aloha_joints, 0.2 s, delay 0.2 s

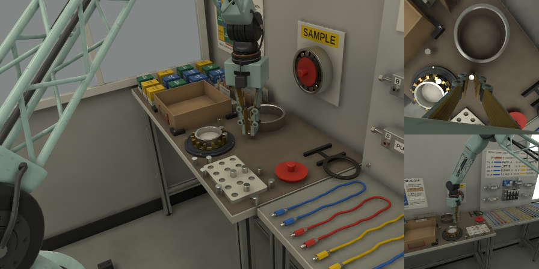R joints -37 52 91 0 37 -2, 718 512 44, 0 0 -100, 63 -78 0, 17. Torso joints 153. Camera 197 -421 646, 30 81 -50, 91 -40 -11
[-0.640, 0.902, 1.589, -0.002, 0.654, -0.035, 0.09, 0.153]

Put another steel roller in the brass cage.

[-0.645, 0.880, 1.592, -0.001, 0.672, -0.031, 0.05, 0.153]
